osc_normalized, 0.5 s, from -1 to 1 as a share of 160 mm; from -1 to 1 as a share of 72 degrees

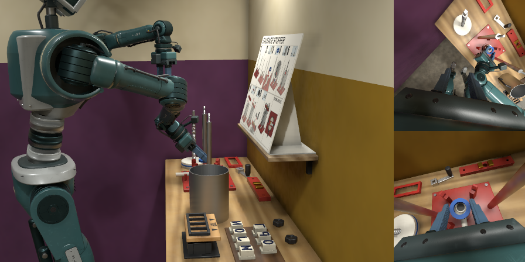R 557 33 898, 66 -26 -71, -36 -93 0, 47. L 469 198 1172, 0 0 -100, 20 -98 0, 40. Base. Camera -196 -1382 1326, 45 87 -20, 89 -46 -1

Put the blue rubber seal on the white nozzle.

[0.049, -0.021, -0.030, -0.001, 0.003, 0.004, 0.33, 0.000, 0.000, 0.000, 0.000, 0.000, 0.000, 0.27, 0.000, 0.000, 0.000]
